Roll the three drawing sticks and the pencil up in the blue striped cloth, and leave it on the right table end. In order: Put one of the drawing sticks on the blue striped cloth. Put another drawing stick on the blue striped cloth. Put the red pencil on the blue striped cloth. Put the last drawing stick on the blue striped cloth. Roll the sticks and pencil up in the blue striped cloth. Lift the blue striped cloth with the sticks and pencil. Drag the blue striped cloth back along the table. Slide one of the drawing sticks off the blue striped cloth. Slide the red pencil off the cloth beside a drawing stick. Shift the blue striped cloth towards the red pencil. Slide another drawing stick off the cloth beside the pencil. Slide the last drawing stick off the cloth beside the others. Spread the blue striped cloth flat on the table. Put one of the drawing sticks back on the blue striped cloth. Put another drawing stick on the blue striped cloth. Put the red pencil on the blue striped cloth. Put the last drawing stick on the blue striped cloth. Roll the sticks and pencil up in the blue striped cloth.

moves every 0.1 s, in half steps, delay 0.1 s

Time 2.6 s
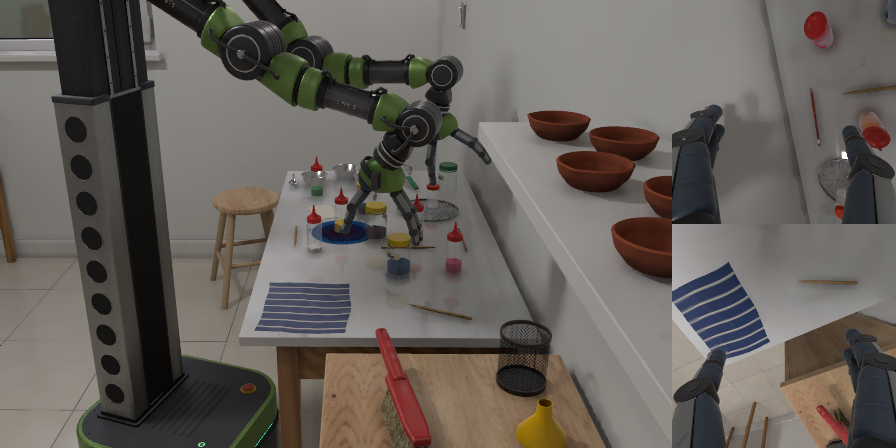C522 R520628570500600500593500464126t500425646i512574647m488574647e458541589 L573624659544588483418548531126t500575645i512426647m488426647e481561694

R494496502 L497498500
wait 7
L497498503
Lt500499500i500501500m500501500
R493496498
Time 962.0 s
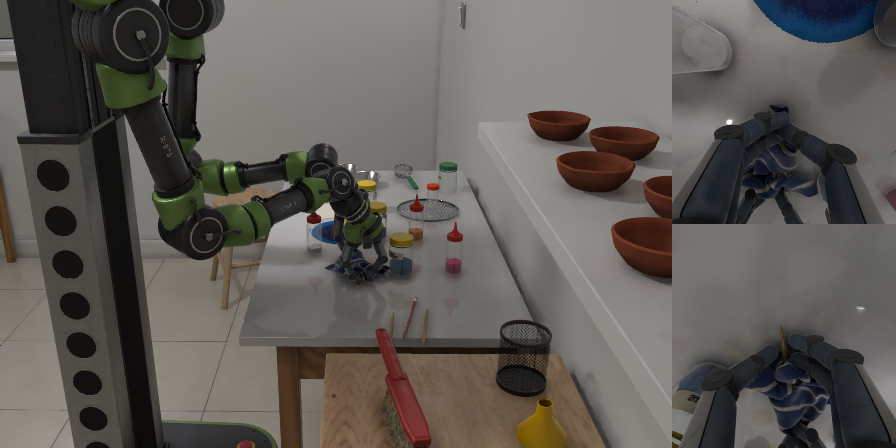C522 R513673614500600501401500485012t500485645i512514647m488514646e431618554 L507670646501600501597499525000t500502641i512497643m488493645e404620649

R497508500t500511496i500491497m500492497
R499508498m500493498
R499508498t500502499i500498499m500497499
Rt500498501i500501501m500501501
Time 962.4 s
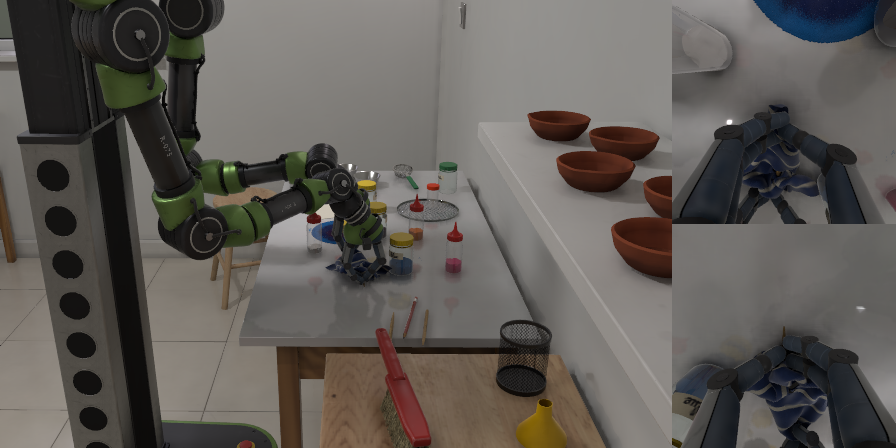C522 R513674614500600501401500484000t500493642i512507644m488508644e430618554 L507670646501600501597499525000t500502641i512497643m488493645e404620649

Rt500497501i500502501 L500498500
Rt500499501i500501501m500500501
hold
hold
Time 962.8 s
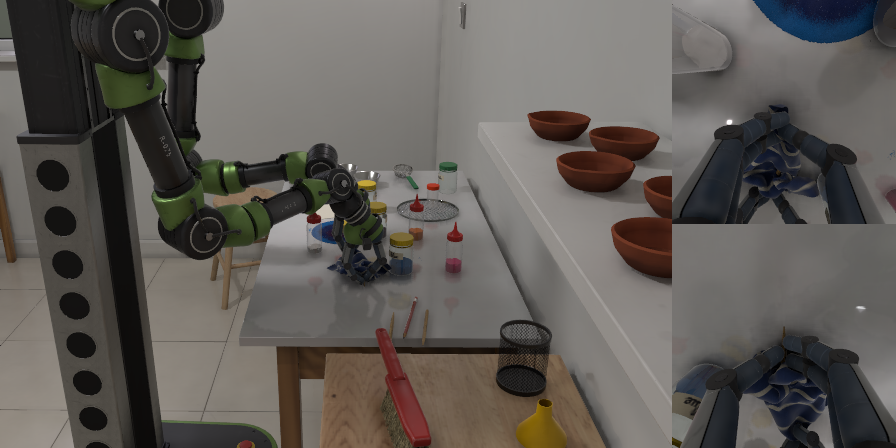C522 R513674614500600501401500484000t500492643i512508644m488508644e431618554 L507670646501600501597499525000t500502641i512497643m488493645e404620649

hold
R497506497
hold
hold
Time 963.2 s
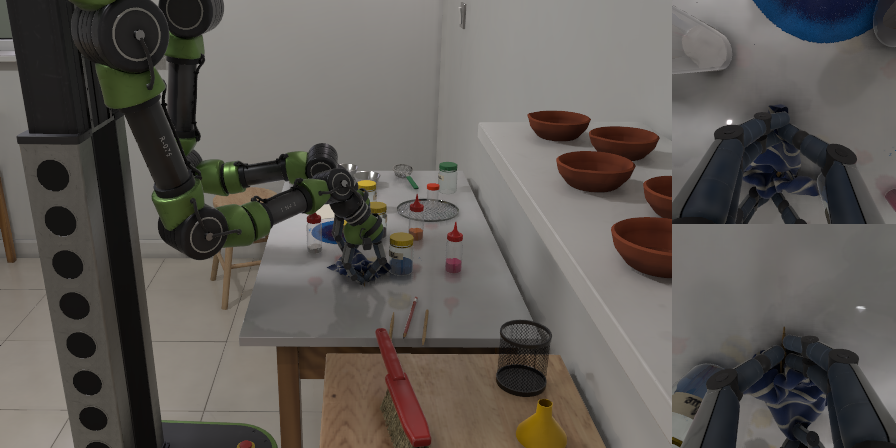C522 R513674614500600501401500484000t500492643i512508645m488508645e431618554 L507670646501600501597499525000t500502641i512497643m488493645e404620649

hold
hold
hold
hold
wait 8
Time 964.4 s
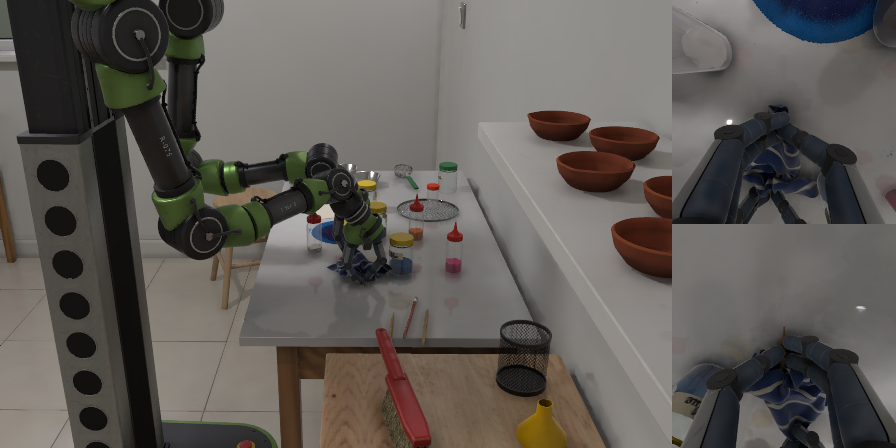C522 R513674614500600501401500484000t500492643i512508645m488508645e431618554 L507670646501600501597499525000t500502641i512497643m488493645e404620649

hold
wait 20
L498498501
L498498504500498500500
L499498508
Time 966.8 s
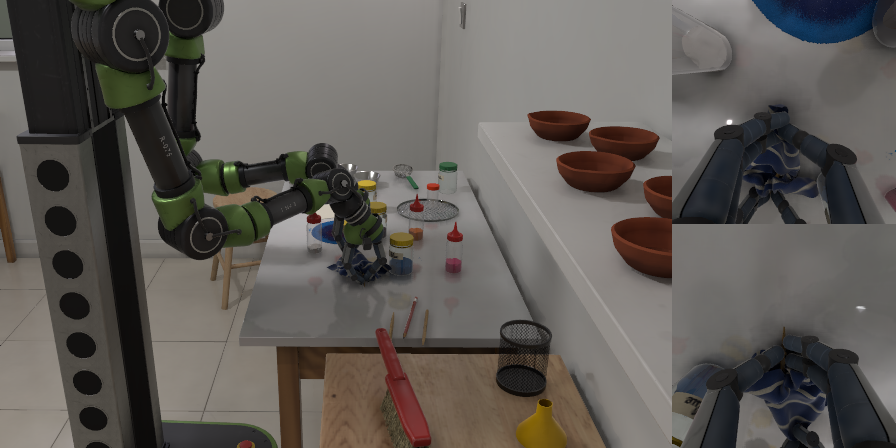C522 R513674614500600501401500484000t500492643i512508645m488508645e431618554 L507670647501600501597499525000t500502641i512497643m488493645e404620649

L499498511498496501500
L500496513
L500496513500496500500
L500496513500496500500
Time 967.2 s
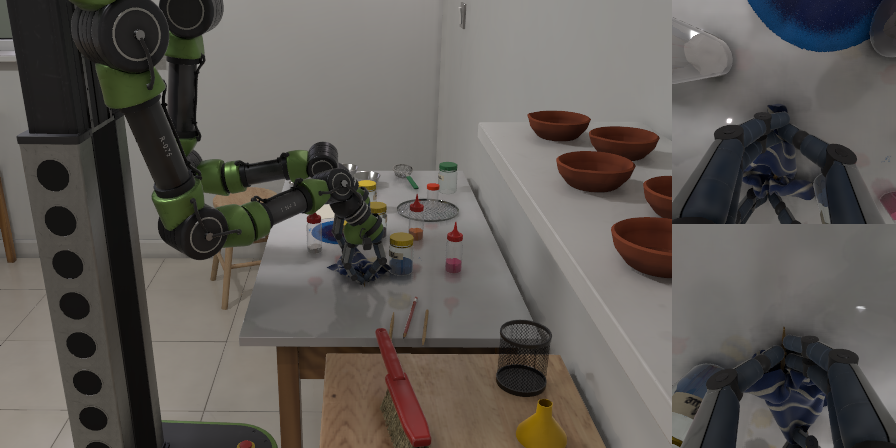C522 R513674614500600501401500484000t500492643i512508645m488508645e431618554 L507669649500600500596500527000t500502641i512497643m488493645e404620649

L500496513500496500500
L500496513500496500500
L500496513500496500500
L502496512500496500500
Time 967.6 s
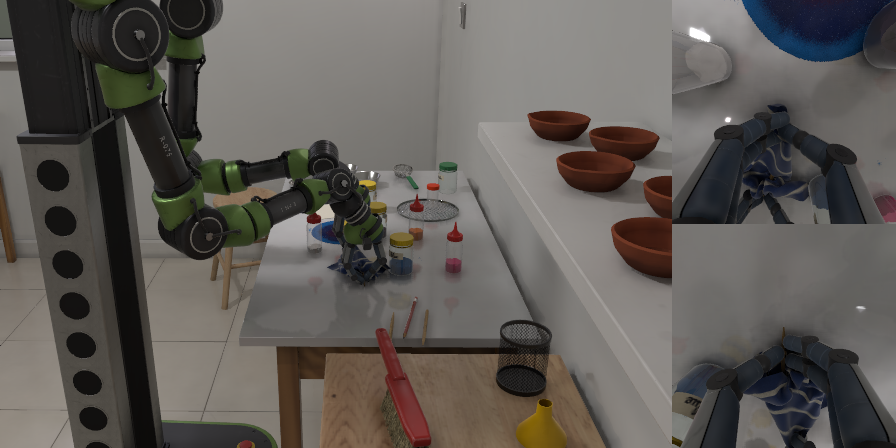C522 R513674614500600501401500484000t500492643i512508645m488508645e431618554 L507669651500600500596500529000t500502641i512497643m488493645e405620648

L502496512500496500500
L502494512502496499500
L500494513502496499500
L500494513500496500500
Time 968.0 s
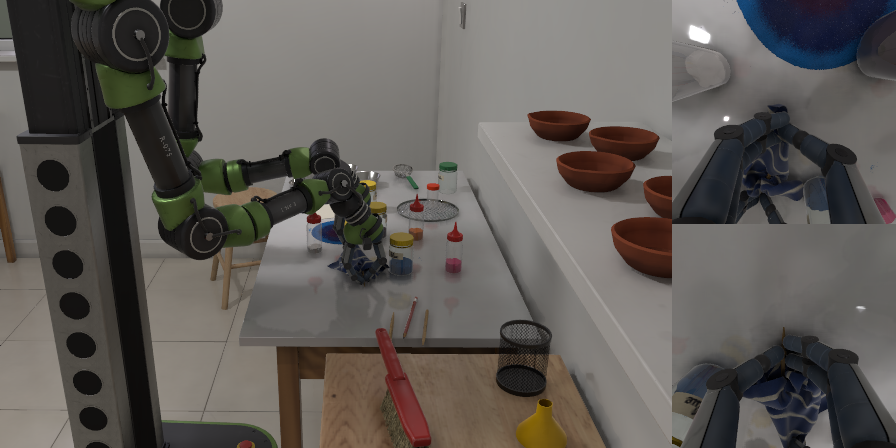C522 R513674614500600501401500484000t500492643i512508645m488508645e431618554 L508668653500600500595500531000t500502641i512497643m488493645e405620648

L500494513500496500500
L501492514500496500500
L500492513500496500500
L500492513500496500500
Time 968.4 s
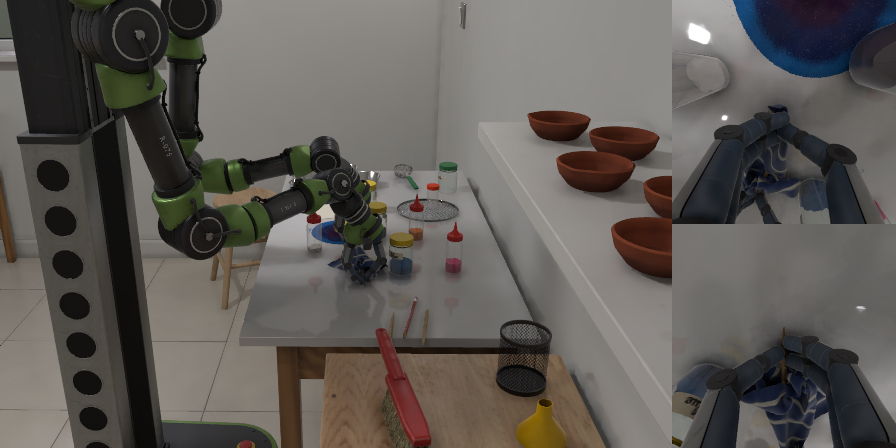C522 R513674614500600501401500484000t500492643i512508645m488508645e431618554 L508667656500600500594500534000t500502641i512497643m488493645e406620648

L500492513500496500500
L500494513500494500500
L502494512
L502494512500496500500
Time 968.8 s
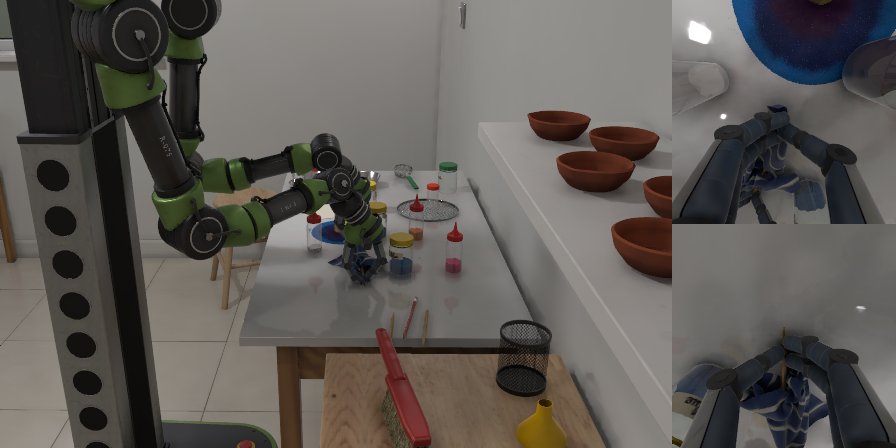C522 R513674614500600501401500484000t500492643i512508645m488508645e431618554 L509666658500600499593500536000t500502641i512497643m488493645e406620647

L502494512502496499500
L500494513502496499500
L501492514500496500500
L501492514500496500500
